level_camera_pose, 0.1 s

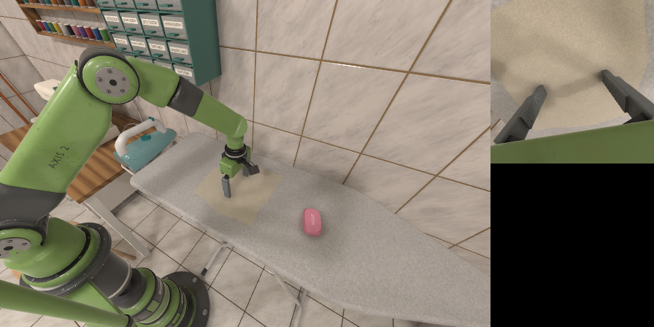R -29 498 413, 0 100 0, -54 0 -84, 103. Camera 1390, 0 70 72, 100 0 0
R493624353500600500446500416103

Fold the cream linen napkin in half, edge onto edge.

R493625353500600500446500416093
